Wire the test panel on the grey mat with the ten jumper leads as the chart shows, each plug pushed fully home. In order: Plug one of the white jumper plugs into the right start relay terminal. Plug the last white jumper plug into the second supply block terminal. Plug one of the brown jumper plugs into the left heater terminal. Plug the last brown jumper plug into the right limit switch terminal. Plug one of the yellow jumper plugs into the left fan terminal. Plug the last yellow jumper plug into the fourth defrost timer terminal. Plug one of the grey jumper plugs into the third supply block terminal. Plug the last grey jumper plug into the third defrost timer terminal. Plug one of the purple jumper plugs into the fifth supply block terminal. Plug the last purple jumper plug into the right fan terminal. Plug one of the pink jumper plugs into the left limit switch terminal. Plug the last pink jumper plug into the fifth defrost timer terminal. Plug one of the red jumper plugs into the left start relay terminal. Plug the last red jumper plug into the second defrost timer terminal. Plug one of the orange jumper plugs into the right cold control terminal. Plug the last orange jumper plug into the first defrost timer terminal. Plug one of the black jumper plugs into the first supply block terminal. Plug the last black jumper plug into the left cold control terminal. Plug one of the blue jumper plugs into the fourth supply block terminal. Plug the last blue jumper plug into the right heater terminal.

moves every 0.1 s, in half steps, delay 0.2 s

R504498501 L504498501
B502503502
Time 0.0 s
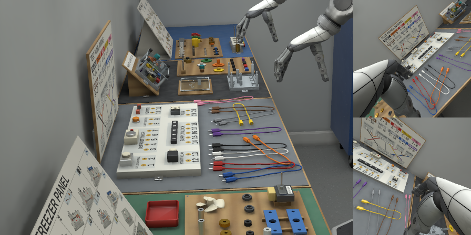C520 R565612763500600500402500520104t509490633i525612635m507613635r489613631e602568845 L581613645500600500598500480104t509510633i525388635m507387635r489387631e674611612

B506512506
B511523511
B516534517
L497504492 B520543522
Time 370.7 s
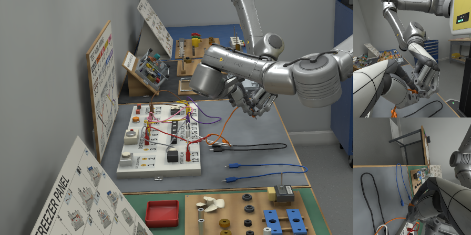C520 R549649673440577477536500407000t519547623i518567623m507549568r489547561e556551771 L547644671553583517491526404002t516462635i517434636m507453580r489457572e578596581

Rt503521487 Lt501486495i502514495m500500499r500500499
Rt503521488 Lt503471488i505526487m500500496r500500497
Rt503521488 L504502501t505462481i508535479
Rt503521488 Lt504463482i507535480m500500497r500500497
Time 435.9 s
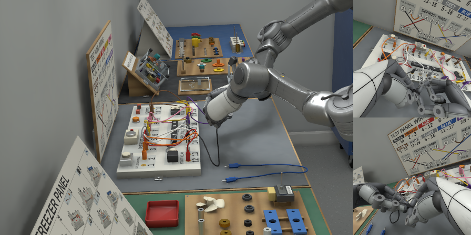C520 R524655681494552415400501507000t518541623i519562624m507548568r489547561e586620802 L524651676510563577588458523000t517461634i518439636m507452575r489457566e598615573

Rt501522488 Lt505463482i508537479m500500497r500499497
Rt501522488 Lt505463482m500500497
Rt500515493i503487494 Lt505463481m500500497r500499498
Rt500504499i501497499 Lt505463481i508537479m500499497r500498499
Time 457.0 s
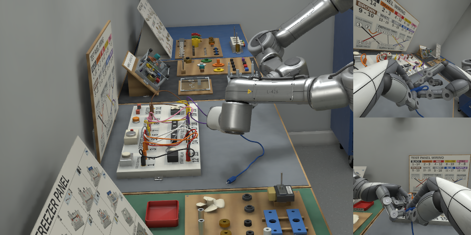C520 R536642656455569443411460522000t516537635i517559636m507547577r489544568e573622766 L534646653548549573583500445000t518460623i519440624m507452568r489453560e601594560

Rt505541480m500500497r500500497 Lt503478489
Rt505541480m500500497r500501497 Lt503478488
Rt506541480i509460477m500500497r500501497 Lt503478488
Rt506541480m500500497r500501497 Lt503478488
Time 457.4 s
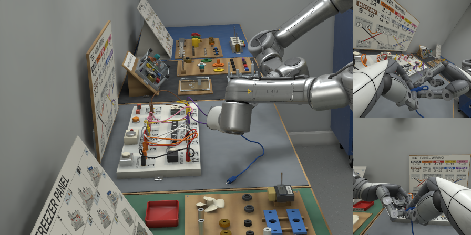C520 R536642656455569443411460523000t516538635i517559637m507547573r489544564e573622766 L534646653548549573583500445000t518460623i519440624m507452568r489453560e601594560

Rt506541480m500500497 Lt502483492i503514492
Rt506541480m500501498r500501499 Lt501494498i501505498
Rt506541480i509459477r499502499 Lt500501500i499500500
Rt506541480m500501499 Li499499500
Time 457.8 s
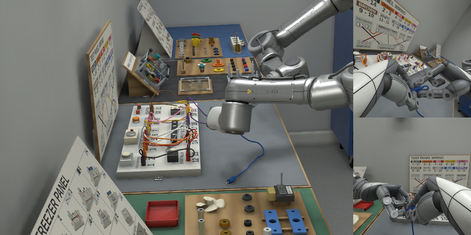C520 R536642656455569443411460523000t516538635i517559637m507548569r489545561e573622766 L534646653548549573583500445000t518460623i520440624m507452568r489453560e601594560

Rt506541480 Lt500501500
Rt505540480 Lt500501500i500498500
Rt505540480 Lt500503500i500496500
Rt505540480 Lt499507500i499492500m500501504r500501503
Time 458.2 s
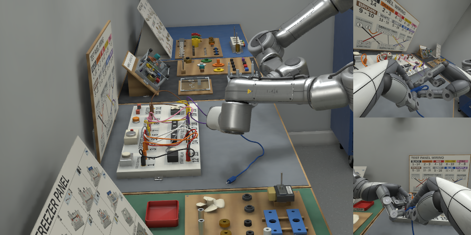C520 R536642656455569443411460522000t517539635i517560637m507549568r488547560e573622766 L534646653548549573583500445000t518461623i519439624m507452568r489453560e601594560

Rt505540480 Lt499508500i499488500m500501507r500503506
Rt505539480 Lt499505499i498489500m500502508r501503507
Rt505539480 Li499492500m500500507r501501507
Rt505539480 Li500500501r500500505
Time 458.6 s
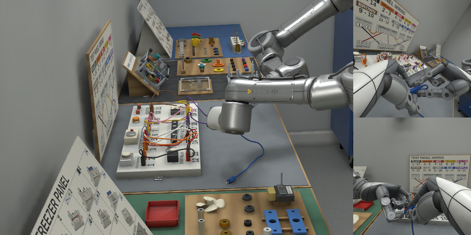C520 R536642656455569443411460522000t517540635i517561637m507549568r488547560e573622766 L534646653548549573583500445012t516469623i518429623m507453573r489456565e601594560

Rt505539480 Li500503500m500499503
Rt505539480 Li500504500
Rt505539480
Rt505539480
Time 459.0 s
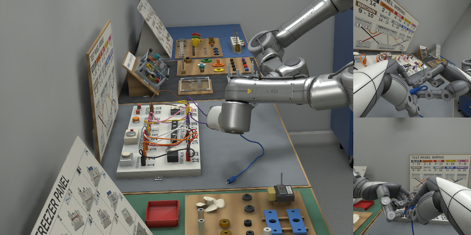C520 R536643656455569443411460522000t517540635i517561637m507549568r488547560e573622766 L534646653548549573583500445014t516470622i517427624m507453579r489456571e601594560

Rt505539480 L500498500i500501500
R503496503t505539480 L496496494
R504494506t505539480 L491492486
R507488509t505539480 L479486471
R507482509t505539480 L472482457
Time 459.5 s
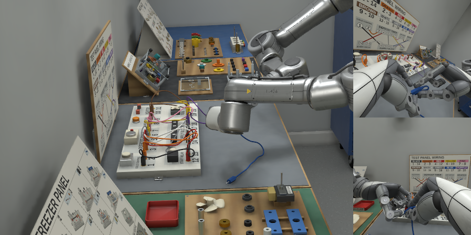C520 R536642656455569443411460522000t517540635i517561637m507549568r488547560e573622766 L533646652548549573583500445013t516470622i518429624m507453580r489456571e601594560

R509476510t505539480 L474484456492502505500
R511472511t505539480e491486507 L481490461483502511500
R512474513t505539480 L485498460474504518500
R510478512t505539480 L489506455465506525500e497456490
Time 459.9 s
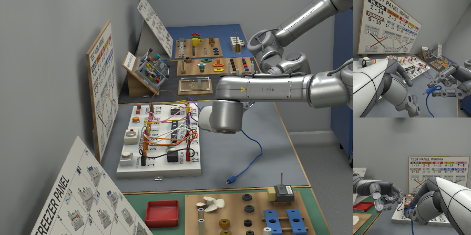C520 R537638658455569443411461522000t517540635i517561637m507549568r488547560e573621767 L527643643548553570583500444013t516470622i518429624m507453580r489456571e600592559

R509482510t505539480 L494516455461506530500e502454488
R507484509t505539480 L498524454458506531500e508454486
Rt505539480 L502530456457506533500e512460485
Rt505539480 L503534458457506533500e513472488
